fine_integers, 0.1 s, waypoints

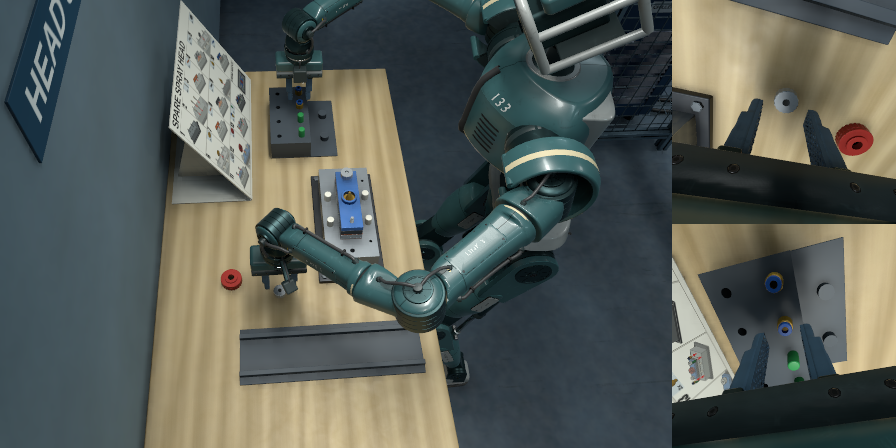R 516 -248 103, 0 0 -100, -99 -11 0, 35. L 529 266 48, 0 0 -100, 99 11 0, 45. Base. Camera 452 875 1179, -3 -56 -83, -100 -2 5
51590,-24819,10320,-23376,20943,-30,3475,52892,26644,4785,-20935,-23410,74,4477,0,0,0

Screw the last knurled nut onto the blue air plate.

51559,-24807,10357,-23342,20984,-52,3475,53138,27014,4517,-21007,-23356,25,4477,22,-2,0
